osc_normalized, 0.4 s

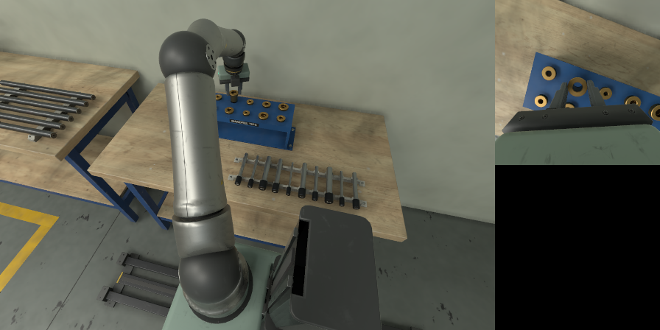R 190 -672 178, 11 -23 -97, -91 -42 -1, 38. Base. Camera -50 78 727, 14 -58 -80, -97 -24 0

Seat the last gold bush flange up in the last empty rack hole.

[0.003, 0.000, -0.114, 0.000, 0.000, 0.000, 1.00, 0.000, 0.000, 0.000]
